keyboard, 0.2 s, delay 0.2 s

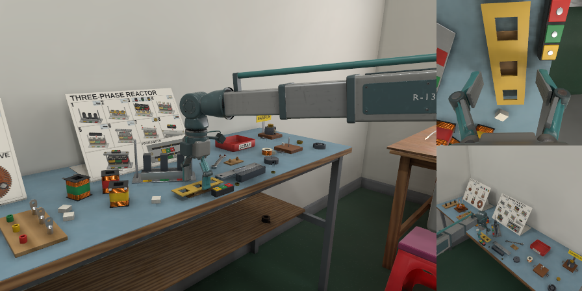R -60 351 885, -1 100 1, 68 1 -73, 78. Base. Camera 384, 0 26 97, 100 -1 0

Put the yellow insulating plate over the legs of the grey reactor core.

> f1
